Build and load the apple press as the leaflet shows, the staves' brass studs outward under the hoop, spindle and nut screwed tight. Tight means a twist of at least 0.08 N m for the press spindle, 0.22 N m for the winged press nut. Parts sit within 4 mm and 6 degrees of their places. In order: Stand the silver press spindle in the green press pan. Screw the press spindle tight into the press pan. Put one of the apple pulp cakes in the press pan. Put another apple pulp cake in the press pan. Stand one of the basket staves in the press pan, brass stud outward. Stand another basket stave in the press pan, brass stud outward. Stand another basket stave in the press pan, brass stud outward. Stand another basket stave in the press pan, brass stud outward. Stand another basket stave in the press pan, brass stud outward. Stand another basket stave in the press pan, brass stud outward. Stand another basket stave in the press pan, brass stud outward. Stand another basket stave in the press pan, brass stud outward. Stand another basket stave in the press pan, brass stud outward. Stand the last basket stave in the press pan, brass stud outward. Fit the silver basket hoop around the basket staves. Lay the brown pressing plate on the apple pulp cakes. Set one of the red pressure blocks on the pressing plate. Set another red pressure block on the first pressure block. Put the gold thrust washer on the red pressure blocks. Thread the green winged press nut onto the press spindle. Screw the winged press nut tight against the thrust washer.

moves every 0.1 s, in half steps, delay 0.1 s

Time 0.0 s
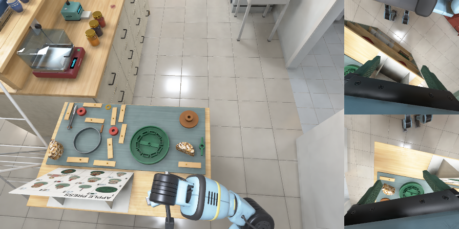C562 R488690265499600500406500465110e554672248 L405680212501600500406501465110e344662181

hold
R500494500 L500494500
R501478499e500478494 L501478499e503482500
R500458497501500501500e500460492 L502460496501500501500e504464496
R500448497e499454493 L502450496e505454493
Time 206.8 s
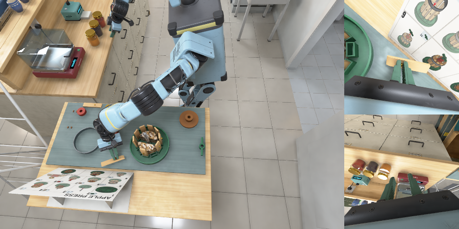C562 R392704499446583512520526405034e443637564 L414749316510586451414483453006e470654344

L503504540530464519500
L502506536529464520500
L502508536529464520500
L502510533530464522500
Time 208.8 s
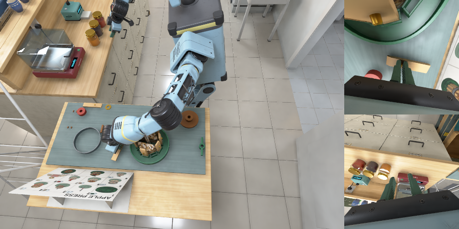C562 R392704499446583512520526405034e443637564 L414757332490599505468501405006e486663335

L497508500499502499500
L497508500
L500500500500500500500
hold
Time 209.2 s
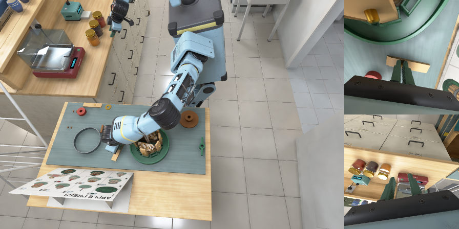C562 R392704499446583512520526405034e443637564 L414757332491599504468501405006e485663335

hold
hold
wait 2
L500500500500500500536
hold
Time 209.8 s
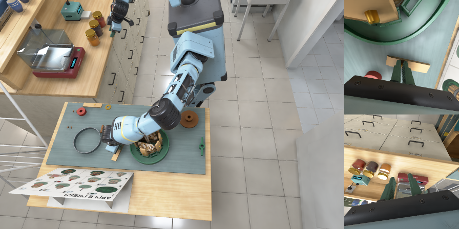C562 R392704499446583512520526405034e443637564 L414757332491599505468501405006e485663335

hold
hold
hold
hold
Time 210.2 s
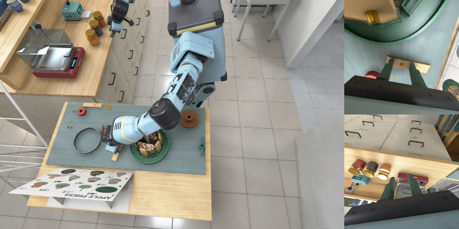C562 R392704499446583512520526405034e443637564 L414757332491599505468501405042e485663335

L500494500
L500478500
L500466500496506498500
L501470499486522494500
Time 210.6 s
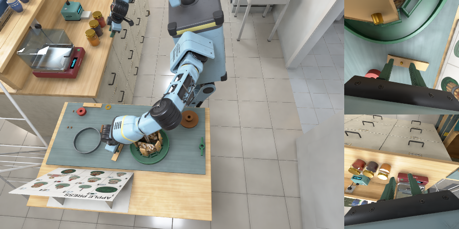C562 R392704499446583512520526405034e443637564 L414753332491600504466500406042e486662335

L504480499475538487500
L505484503466552482500
L505484506461560481500
L506486510460562479500
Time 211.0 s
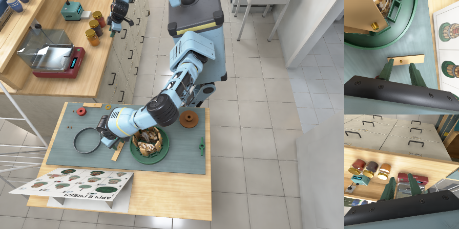C562 R392704499446583512520526405034e443637564 L415748333500598478429485431042e481656338

L508488515460562479500
L505488517459562481500
L503490519459562481500
L500492518460562479500
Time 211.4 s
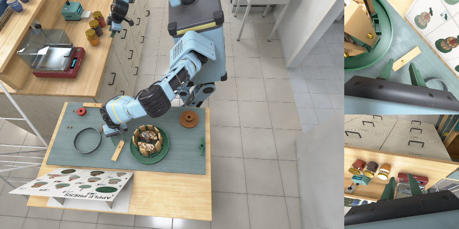C562 R392704499446583512520526405034e443637563 L416747336498588452406482471042e473649344

L499494517461560481504
L498498513463560482500
L497500508464554484500
L497502505472542487500
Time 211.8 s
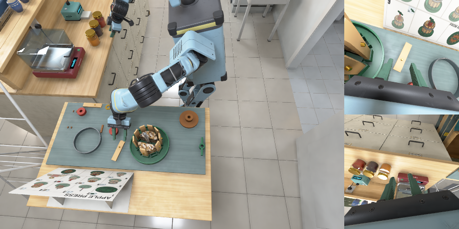C562 R392704499446583512520526405034e443637563 L416746339483572433402493518046e465645351

L497504503481528490500e487502509
L499502499490514495500
Le505508493
hold
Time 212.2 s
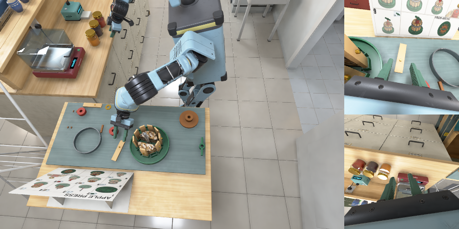C562 R392704499446583512520526405034e443637564 L415746339477567430405500532046e464646352

L500500500500500500500
hold
hold
L499518493
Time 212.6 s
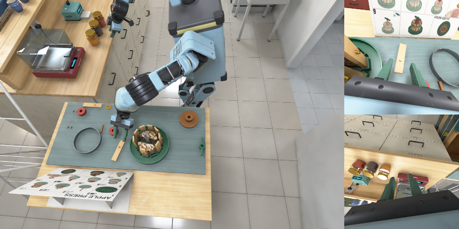C562 R392704499446583512520526405034e443637563 L415746339477567430405500532046e464646352

L497538484
L495544483499500501500
L494540484
L494536484
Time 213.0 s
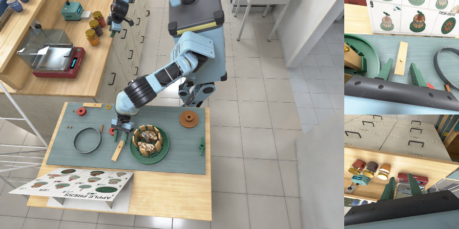C562 R392704499446583512520526405034e443637563 L414756335476566429405500531046e461653352

L495528486501502501460
L498516491501502501460
L500506497500500500460
L500502500500500500469
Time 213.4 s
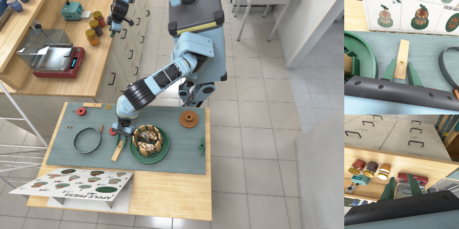C562 R392704499446583512520526405034e443637563 L414759334476566429405499532027e460656352

hold
hold
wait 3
L500476500
L500450500
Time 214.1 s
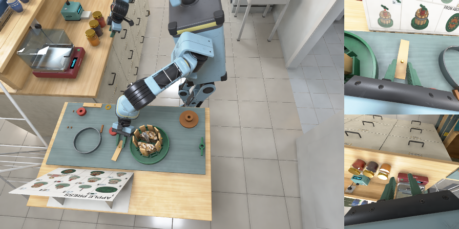C562 R392704499446583512520526405034e443637563 L414757334475566429405499532027e461654352

L500434500
L503426500501498499500
L506410497e552448480
Re499504501 L509398495506496500500e569442478
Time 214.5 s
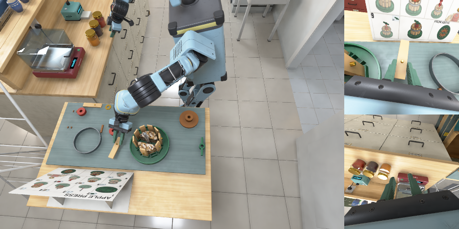C562 R392704499446583512520526405034e443637563 L414740334476567430405499532027e470643349

L516394491508494500500
L523392487511494501500
L532404485513494499500
L535412482514494501500
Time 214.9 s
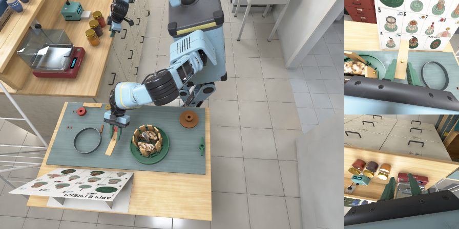C562 R392704499446583512520526405034e442637564 L419718332477573435404496528027e489632344

L539422478516492499500
L544428477518492500500
L551434476524490500500
L557442473527490500500
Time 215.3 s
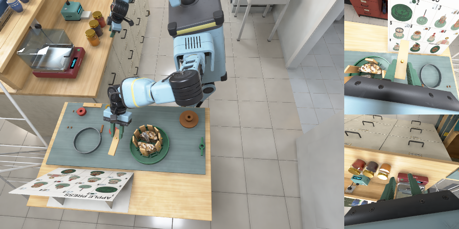C562 R392704499446583512520526405034e442637564 L428702327480582446403491522027e510628341

L564452472533488500500
L573460470538484501500
L583476466549480501500
L591496467561476502500
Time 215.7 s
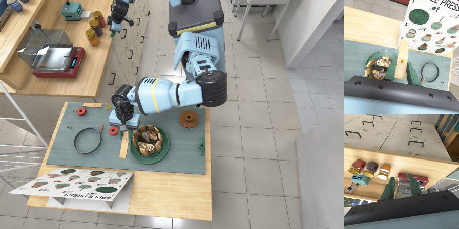C562 R392704499446583512520526405034e443637564 L444693321484594470401485508027e529630341

L586524474568474501500
L575550482571474501500
L557574492572474503500
L541588501571474504500
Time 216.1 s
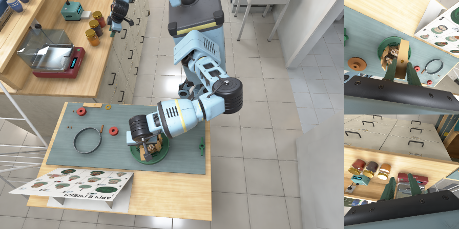C562 R392704499446583512520526405034e442637564 L461705316481595525403487478027e539641338

L526594509566476502500
L513594512561478502500
L505578512545482500500
L501556510530488500500
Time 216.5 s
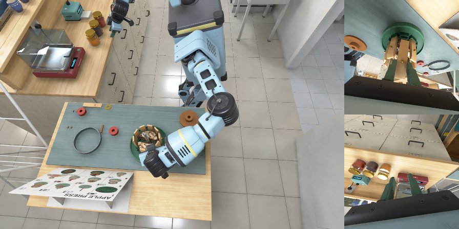C562 R392704499446583512520526405034e442637564 L464722318475579556408497462027e536654333

L500530506517494501500
L500512503
hold
hold
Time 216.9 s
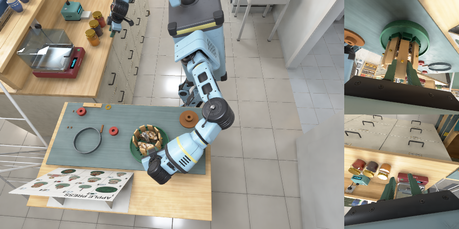C562 R392704499446583512520526405034e443637564 L464726319473575561409500459027e534657332

hold
L496506501501498501500
L493510504501498504500
L493510504
L497508503
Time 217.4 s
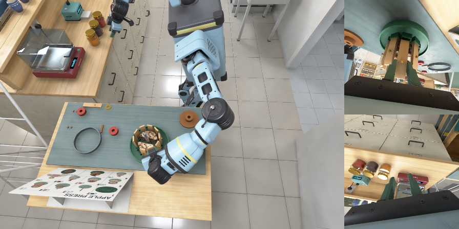C562 R392704499446583512520526405034e442637564 L463728320471574561409499458027e533657332

L499506501
hold
hold
hold
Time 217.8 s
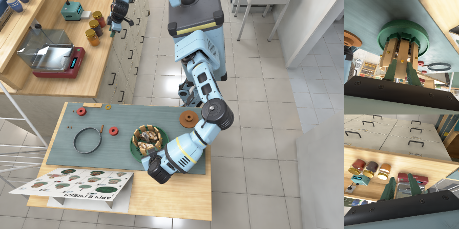C562 R392704499446583512520526405034e442637564 L462729320471574561409499458027e533658332

hold
L499502499
L499506499
L500510500
L500510500
L500508500
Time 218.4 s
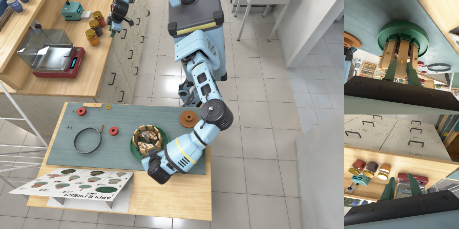C562 R392704499446583512520526405034e442637564 L462731320471574561409499458027e533658331

L500510500
L500510500
L500510500
L500510500
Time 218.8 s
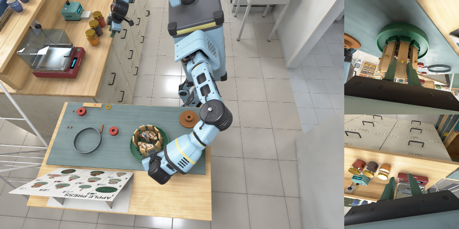C562 R392704499446583512520526405034e442637564 L462732320471574561409499458027e532659331

L500510500
L500510500
L500510500
L500510500
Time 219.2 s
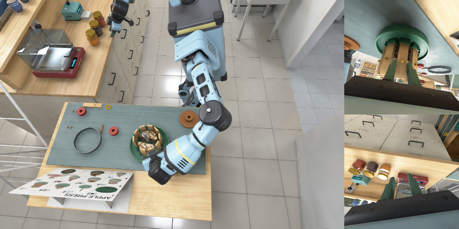C562 R392704499446583512520526405034e442637564 L462735320471574561409499458027e531660331

L500506500
L500502500
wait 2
L500502500497500500514
L500502500497500500507
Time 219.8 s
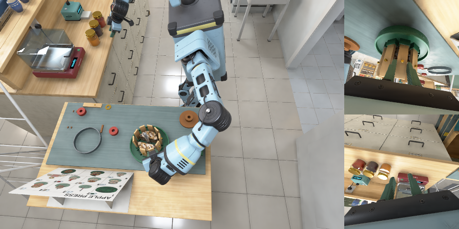C562 R392704499446583512520526405034e442637564 L462735320471574560409498458032e531660331

L500502500500500500500
L500500500
L502490496
L505476490
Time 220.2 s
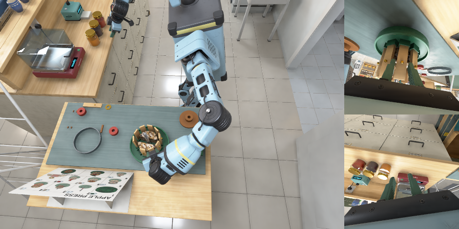C562 R392704499446583512520526405034e442637564 L462736320471574560409498458034e531660331

L506462486499500499500
L506452486496500498500
L505436488492500497500e516468509
L503416495488502495500
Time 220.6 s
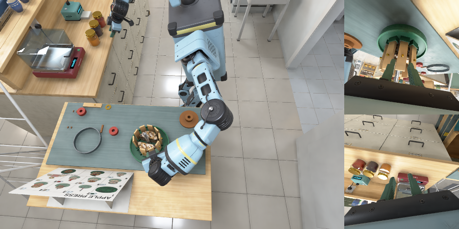C562 R392704499446583512520526405034e443637564 L464724316472577558409498458034e534656332

L500406497485502495500
L500408500485502495500
L500428500486502494500
L500458500485502492500
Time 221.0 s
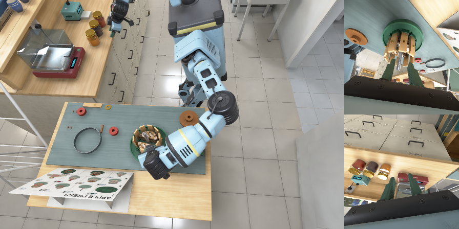C562 R392704499446583512520526405034e443637564 L464707316475583550408497460034e538648335

L499484499488500495500
L499494499
hold
L500500500500500500500
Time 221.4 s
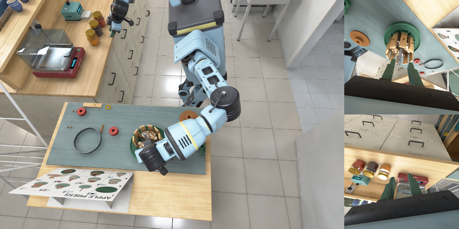C562 R392704499446583512520526405034e443637564 L464703316478587544408497460034e539646336

hold
B500500501
B500500505
B500500510
B500500516
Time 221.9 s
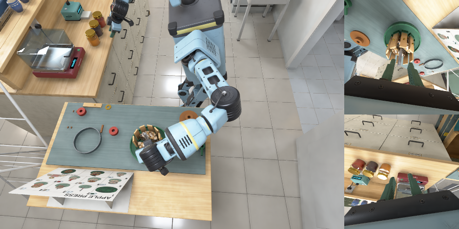C562 R391704498446583511521526406034e441637562 L465703315478587544409497459034e541646336

B500500522
B500500527
B500499532
B500499537
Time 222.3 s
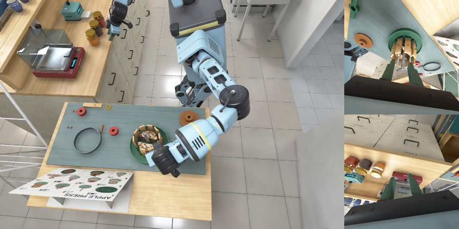C562 R390704487445583507528526408034e435637556 L479703311474587542412497452034e552646338

B500500542
B500500547
B500500552
B501499556
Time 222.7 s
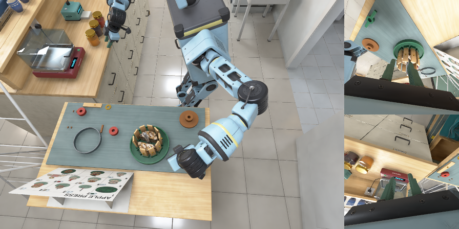C562 R390704468445583499541526413034e424637543 L502703307469587538420497440034e571646344

B501499560
B500499564
B500500567
B500500570
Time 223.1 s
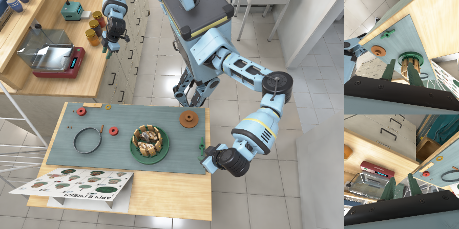C562 R393704443446583488557526422034e413637523 L535703307462587531433497426034e595646356

B500499573
B500499576
B501499579
B501499581
